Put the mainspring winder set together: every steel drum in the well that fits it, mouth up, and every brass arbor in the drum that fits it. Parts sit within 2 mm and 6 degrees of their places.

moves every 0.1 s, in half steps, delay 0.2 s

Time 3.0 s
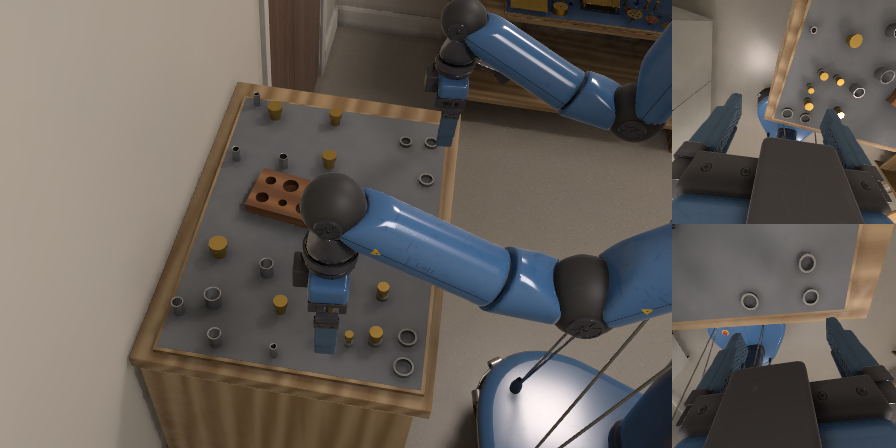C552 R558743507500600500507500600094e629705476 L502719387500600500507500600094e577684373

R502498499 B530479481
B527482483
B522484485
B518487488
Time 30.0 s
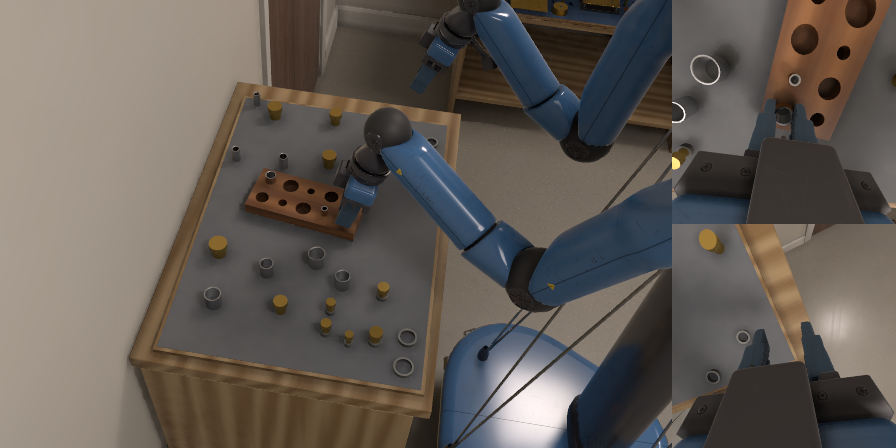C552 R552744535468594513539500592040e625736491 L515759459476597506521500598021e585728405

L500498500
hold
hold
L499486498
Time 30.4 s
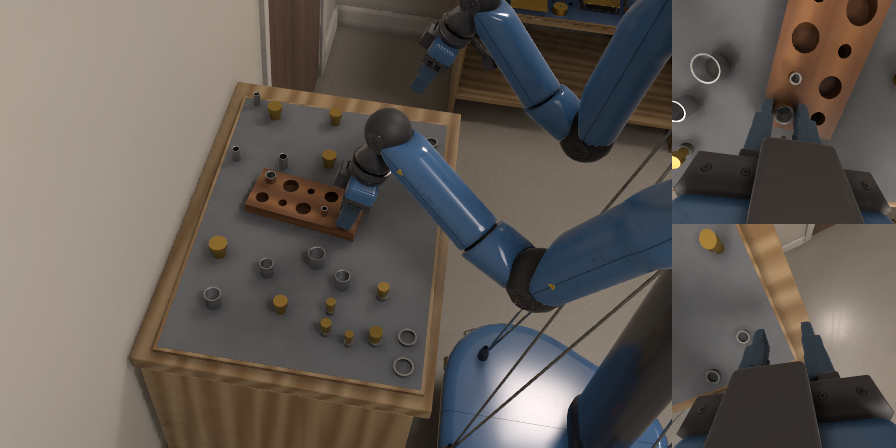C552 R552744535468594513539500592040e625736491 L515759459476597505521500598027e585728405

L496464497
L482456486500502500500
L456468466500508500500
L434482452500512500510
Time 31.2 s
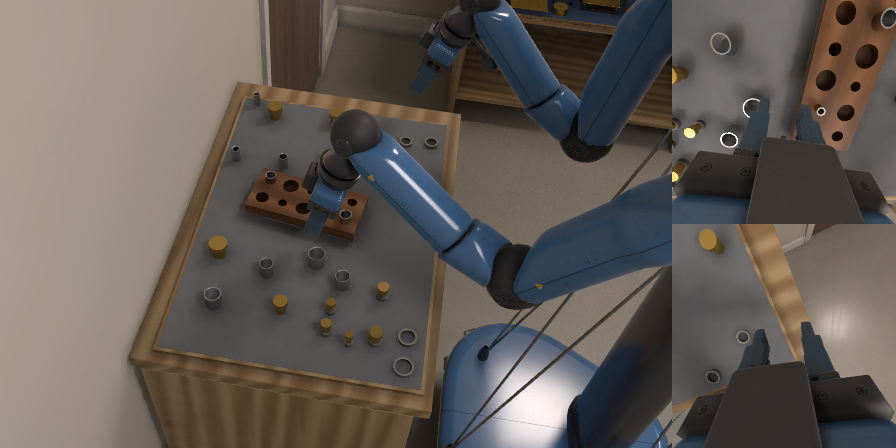C552 R552744535468594513539500592040e625736491 L497751446477597508532499595037e575724403

L435506449500516500500
L448512461500514500500
L463522474499512503500
L480522483499510503500
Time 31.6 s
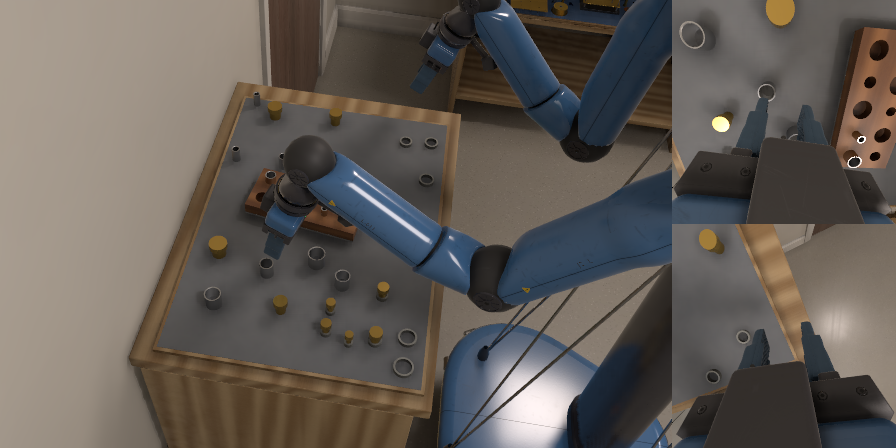C552 R552744535468594513539500592040e625736491 L484752436478597510542500591037e568721401

L494510492500504500500
hold
hold
hold
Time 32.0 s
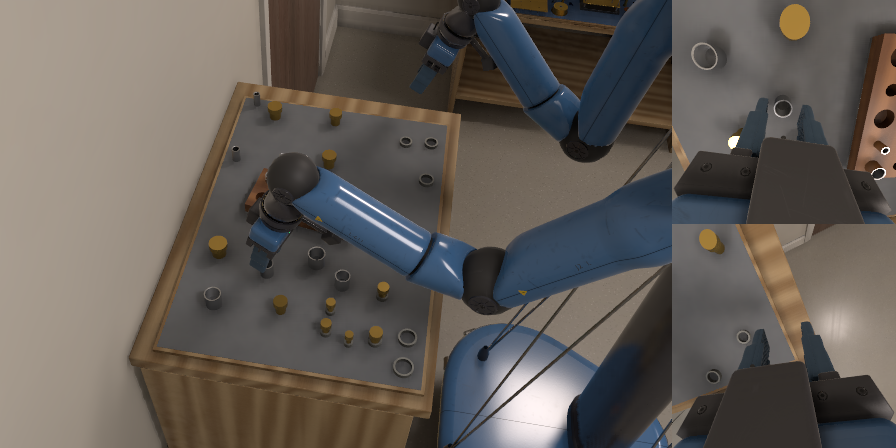C552 R552744535468594513539500592040e625736491 L481756433479597511547500588037e565720399

L500514500
L500528500
L500532500
L500524500
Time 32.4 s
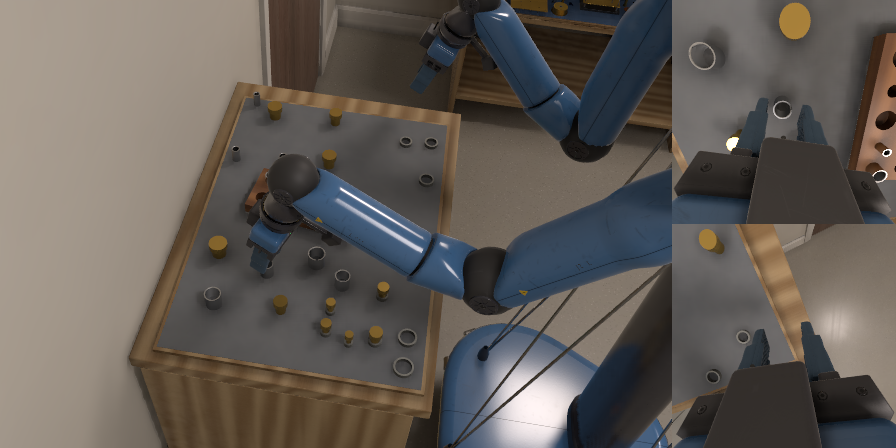C552 R552744535468594513539500592040e625736491 L481759433479597511547500588037e566721399

L502514499
hold
hold
L500498500500500500479
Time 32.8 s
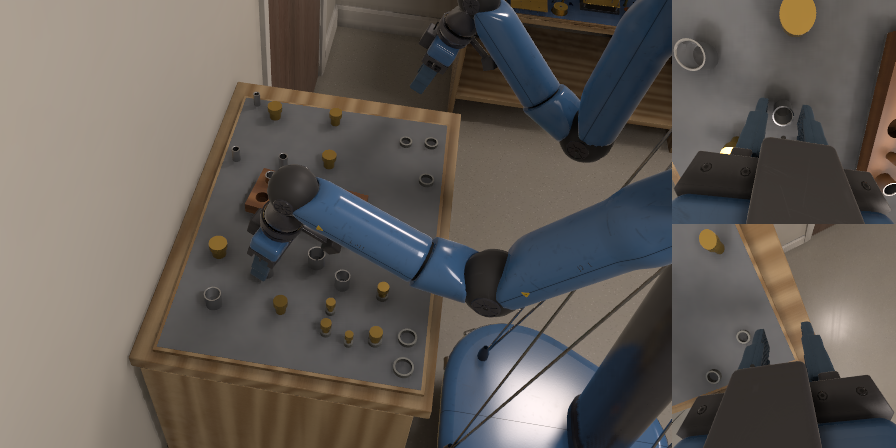C552 R552744535468594513539500592040e625736491 L481762433479597511547500588037e566721399

hold
hold
hold
hold
hold
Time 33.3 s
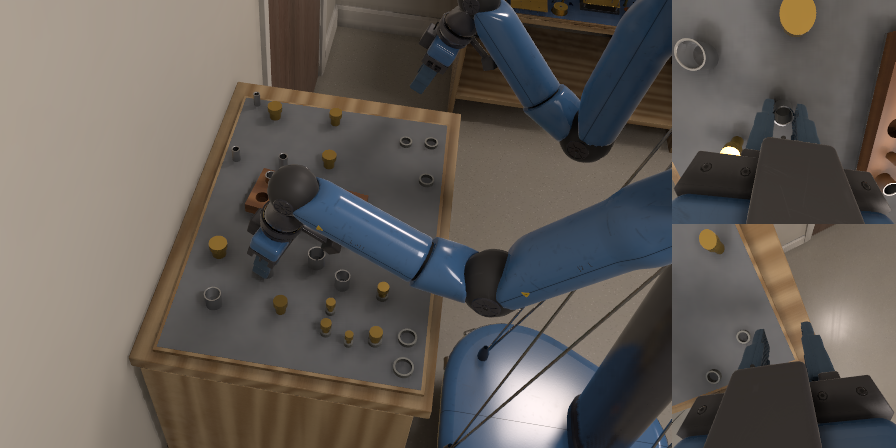C552 R552744535468594513539500592040e625736491 L480762433479597511547500588023e566721399

L501496502
L501478502
L499458507500500500490
L498446528501500502500
L494444552502498504500
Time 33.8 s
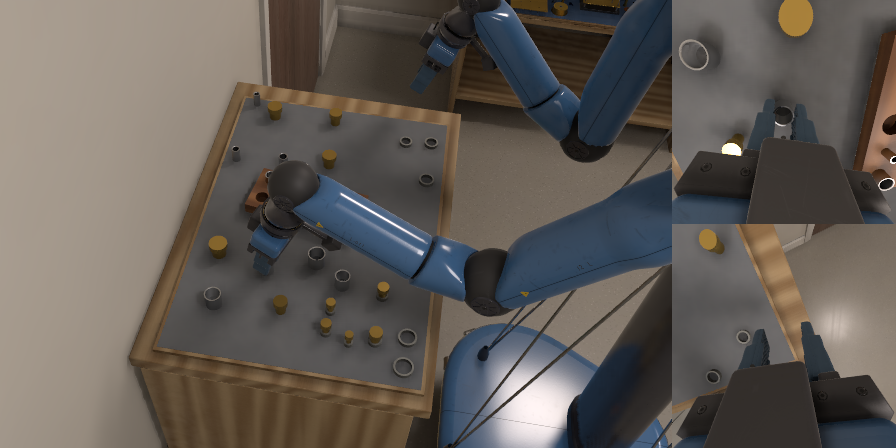C552 R552744535468594513539500592040e625736491 L480759434479597511547500588023e566721399

L492458575503496505500
L491478591503496505500
L490490598504496507500
L489498597504496507500
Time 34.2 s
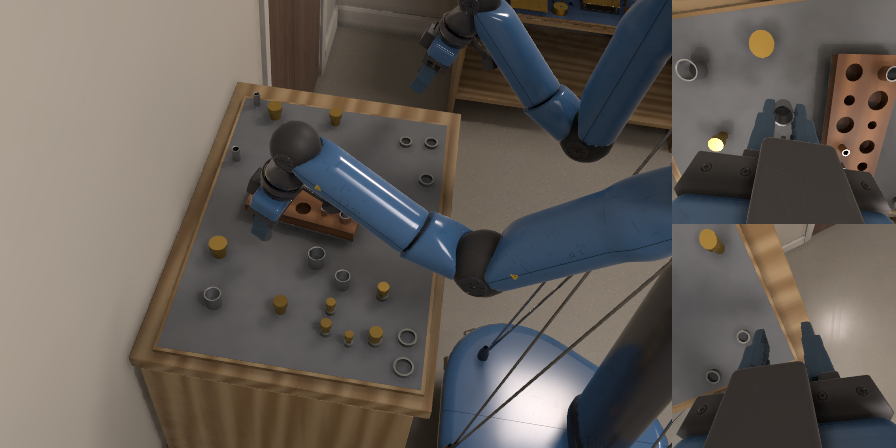C552 R552744535468594513539500592040e625736491 L479749447476596512545500589023e563717404

L492508584504496507500
L493514568504496507500
L495522545504498507500
L498526523503498505500
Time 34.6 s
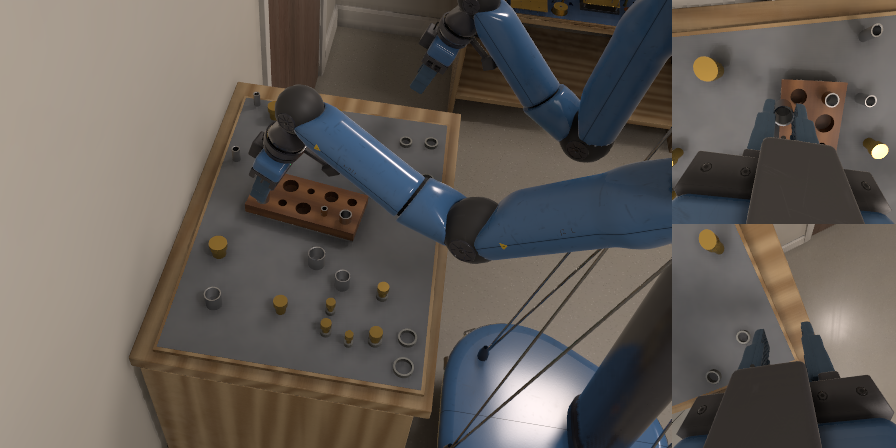C552 R552744535468594513539500592040e625736491 L477750468470594513542501591023e560710416

L501518506
L500506500
hold
hold
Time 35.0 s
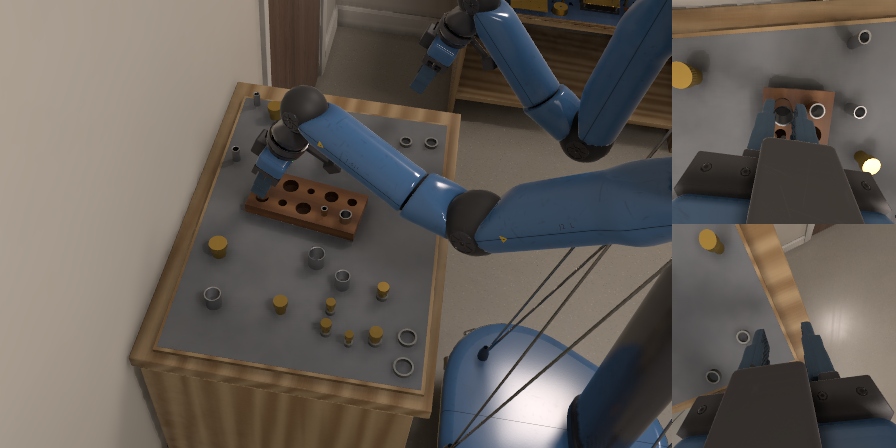C552 R552744535468594513539500592040e625736491 L477754471468594514541500591023e561710417

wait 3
L500504500
L498510501
L500508500499500498500
L501504497
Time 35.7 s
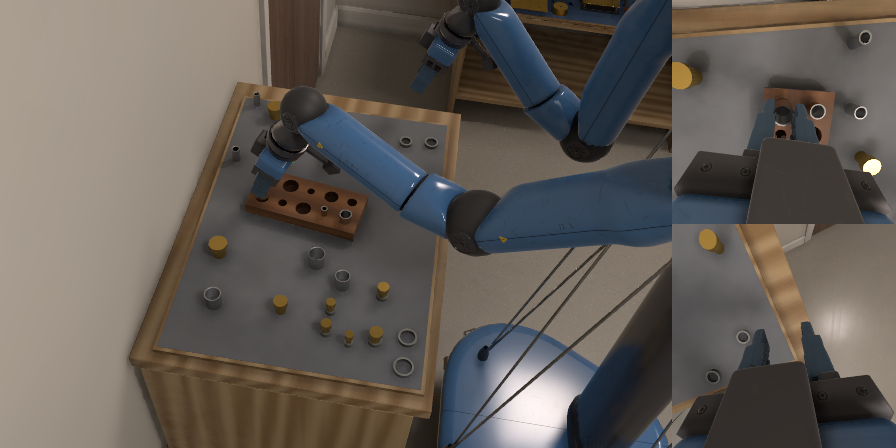C552 R552744535468594513539500592040e625736491 L477755471468594514541500591023e561710417

L501502497498500496500
L500504500499498494500
L498504501498488492500
L498506501496478491500
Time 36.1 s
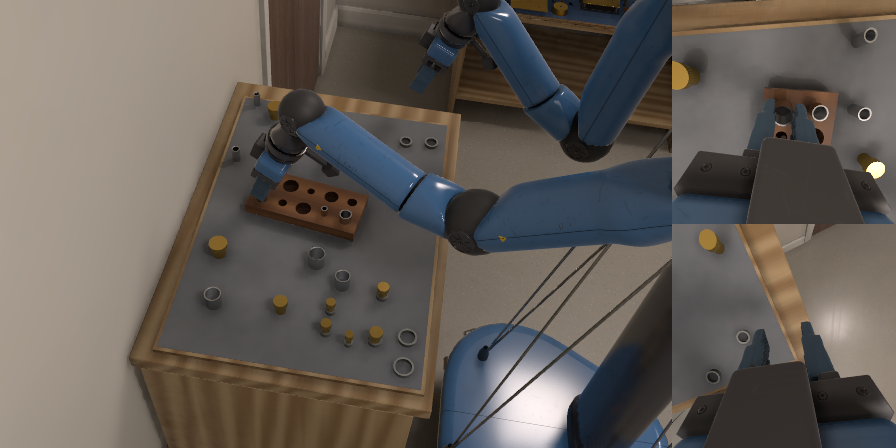C552 R552744535468594513539500592040e625736491 L477756471470594513541500591023e559709418

L498510501496474491500
L500514500497474490500
L500508500498484492500
hold
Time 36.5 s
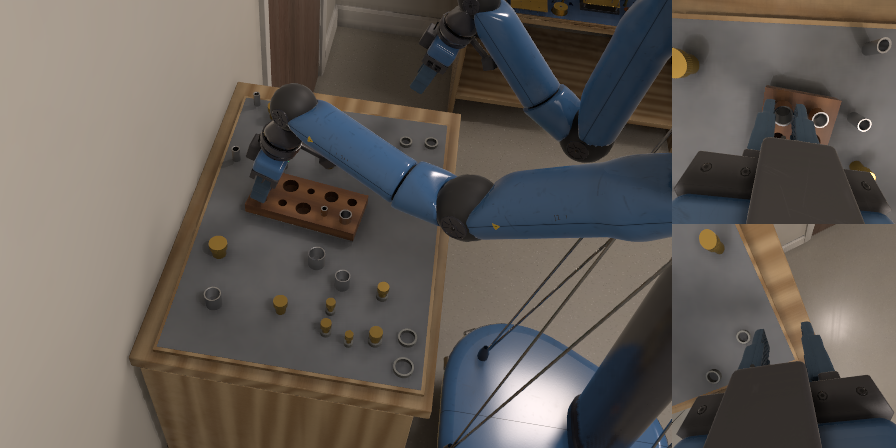C552 R552744535468594513539500592040e625736491 L476758471474596507528500596023e557705421

hold
hold
L500500500500500500515
L500500500500500500507
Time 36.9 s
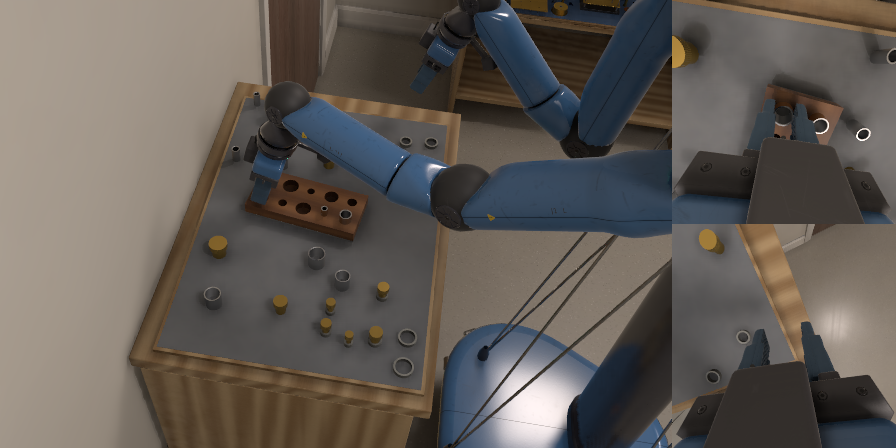C552 R552744535468594513539500592040e625736491 L476759471477597505521500598023e555702422

hold
hold
hold
hold
L502486499
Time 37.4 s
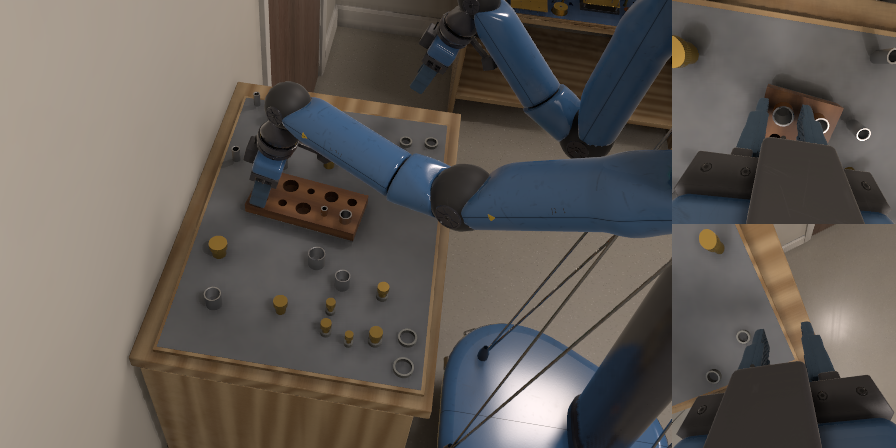C552 R552744535468594513539500592040e625736491 L476759471477597504521500598034e555702422

L505462496
L518456478500502500500
L541468451500506500500
L559484433500510500510
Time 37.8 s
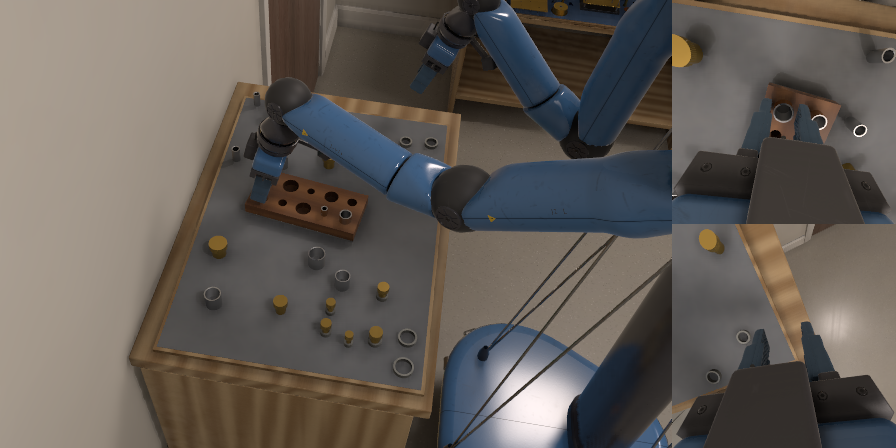C552 R552744535469594513539500592040e625736491 L477754470477597505521500598030e556705421

L563494424500512500500
L565500424500512500500
L565502424500514500500
L565502424499514498500
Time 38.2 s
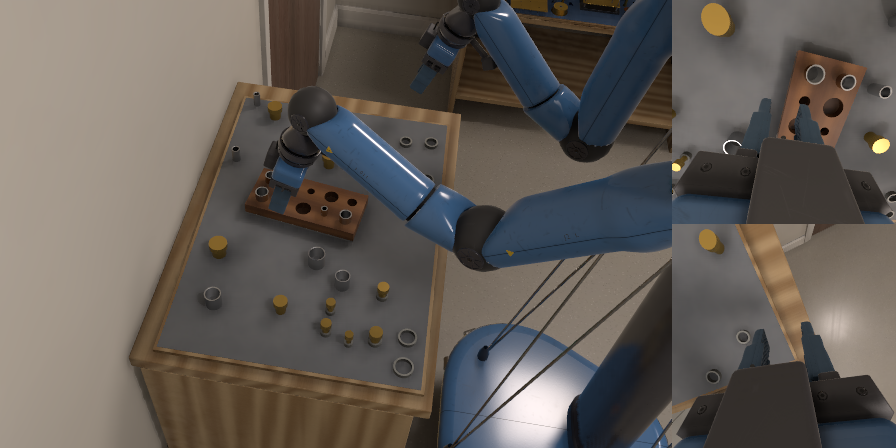C552 R552744535468594513539500592040e624736491 L487751458477597507527500596038e565716412

L566502425499514498500
L562504427500514500500
L560508431500512500500
L550514442497512499500
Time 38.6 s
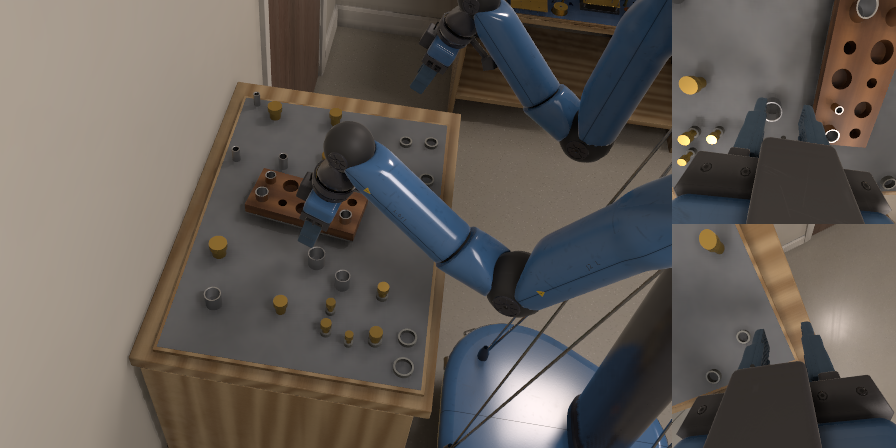C552 R552744535468594513539500592040e625736491 L503751439477597510538500592040e582729397

L535524458497512499500
L518524478
L507512492500502500500
hold
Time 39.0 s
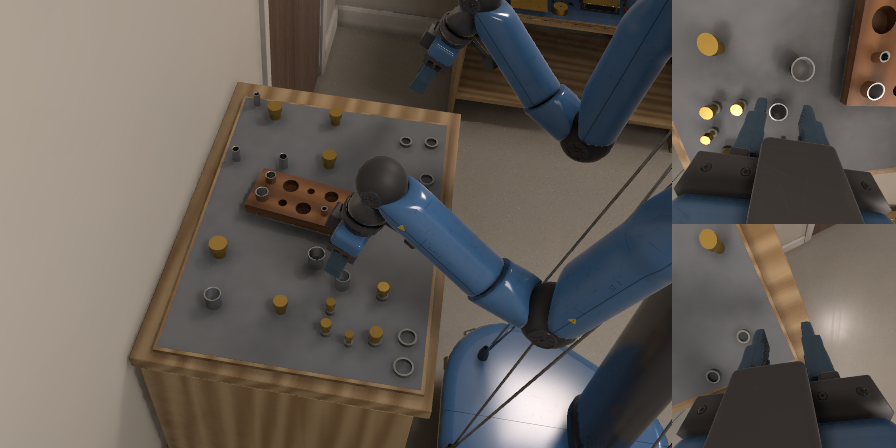C552 R552744535468594513539500592040e625736491 L513755428478597511546500589040e591733391

hold
hold
L502516499
L502530499
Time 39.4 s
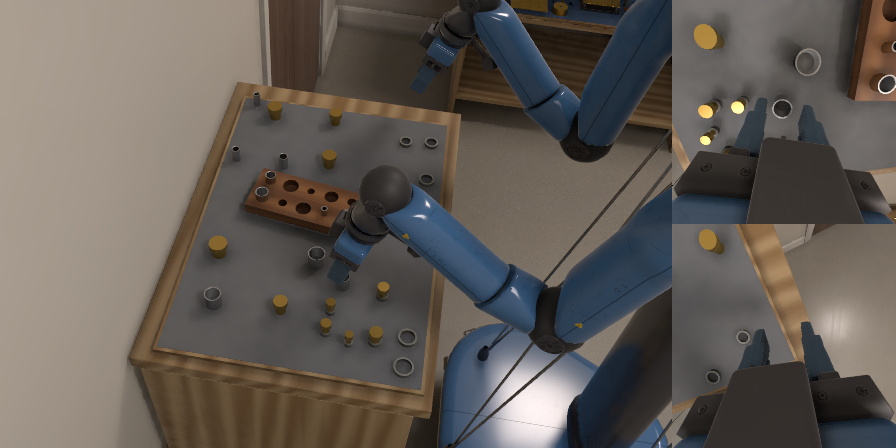C552 R552744535468594513539500592040e625736491 L513755428478597511547500588040e591733391

L502532499
L500524500
L502514499
L502504499
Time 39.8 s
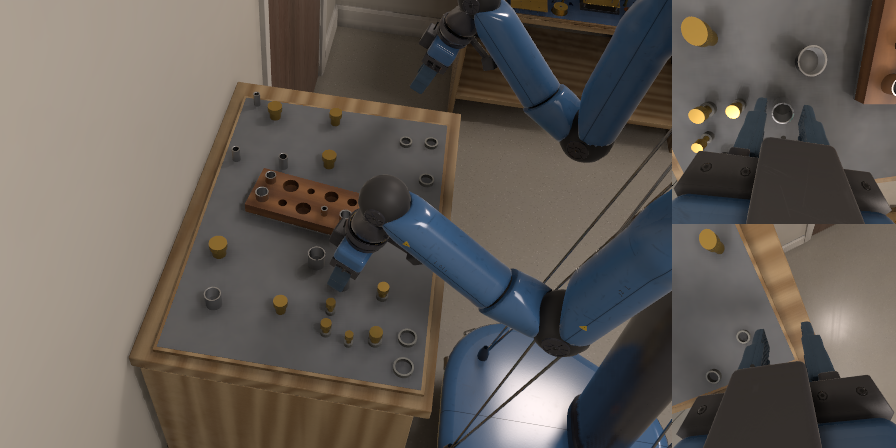C552 R552744535468594513539500592040e625736491 L513761428478597511547500588040e593733390

hold
L500498500500500500479
hold
hold
L500500500
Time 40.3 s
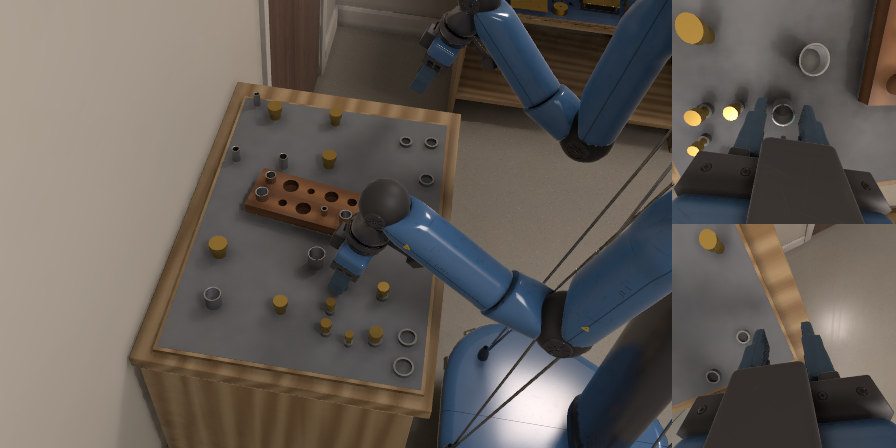C552 R552744535468594513539500592040e625736491 L513762428478597511547500588034e594733390

hold
hold
L500496500
L499476503500500500490
L498452510
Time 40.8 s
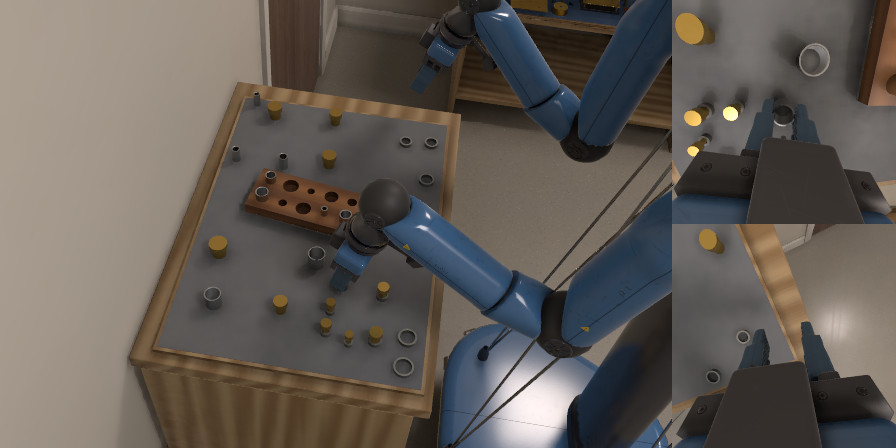C552 R552744535468594513539500592040e625736491 L513762428478597511547500588025e594733390

L496442538
L492442566502498504500
L489462590503496505500
L488482604503496505500
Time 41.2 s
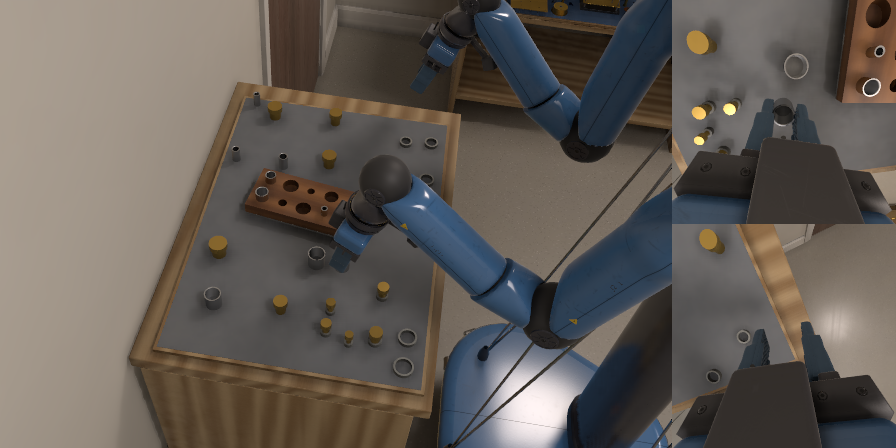C552 R552744535468594513539500592040e625736491 L512751436477597512546500589025e588731395

L489494610503496505500
L488500608504496507500
L489506597505498506500
L490512580504498505500
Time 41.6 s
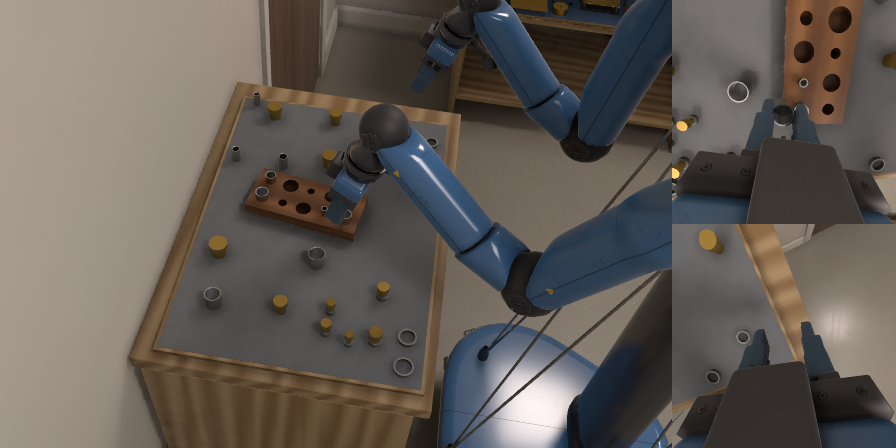C552 R552744535469594513539500592040e625736491 L510748456473596512543501590025e583728403

L493524555504496505500
L496530529503496505500
L499520512
hold
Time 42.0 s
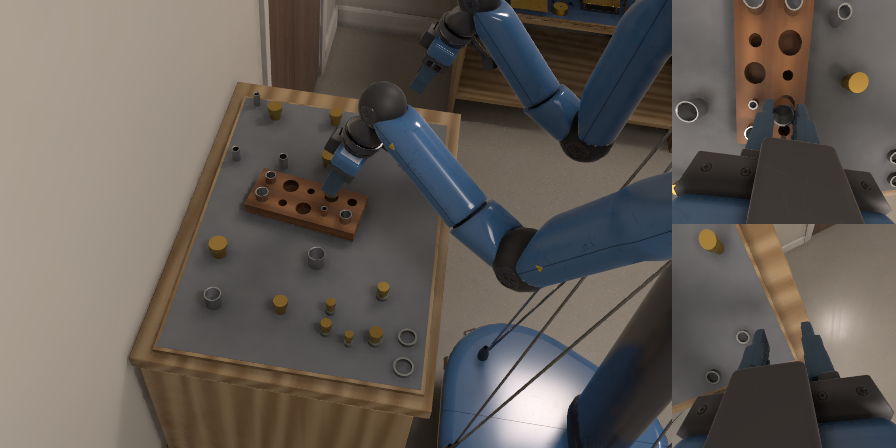C552 R552744535468594513539500592040e625736491 L509752472470594513541500591025e580724411

hold
hold
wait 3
L502506499
L502510499502500499500
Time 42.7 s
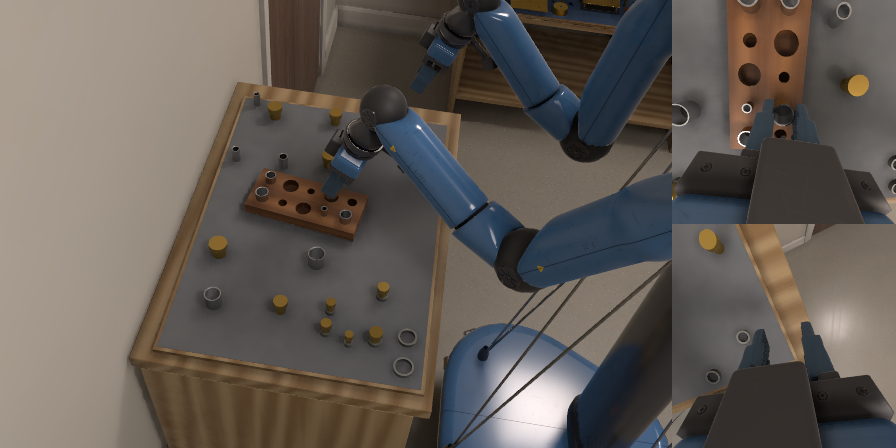C552 R552744535468594513539500592040e625736491 L509754473469594514541500591025e581725412

L504508498
L504504498
L502504499498500496500
L500504500496498493500
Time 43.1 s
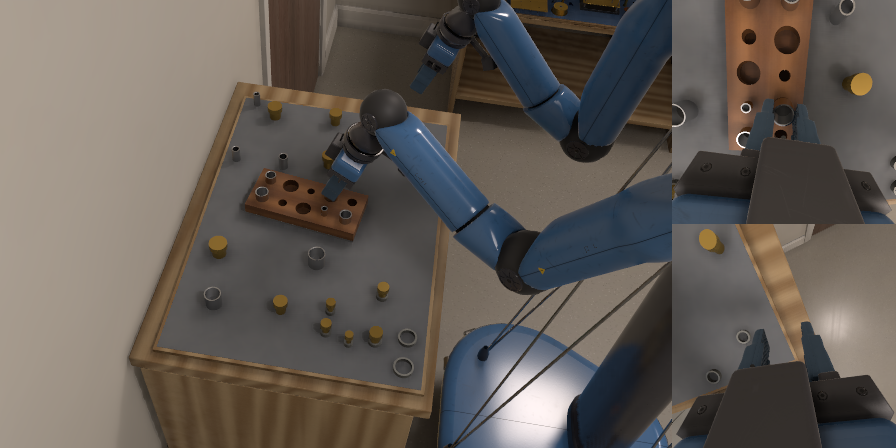C552 R552744535468594513539500592040e625736491 L509756472469594514541499591025e582725411

L498506501496490493500
L500508500496478493500
L500510500497474490500
L500512500497476490500
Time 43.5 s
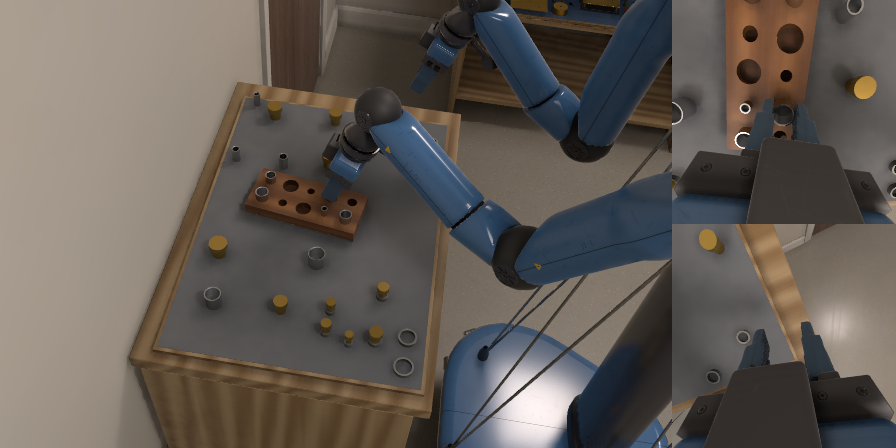C552 R552744535468594513539500592040e625736491 L509757472473596509533500595025e580723413

L500508500499484494500
L500502500
hold
hold
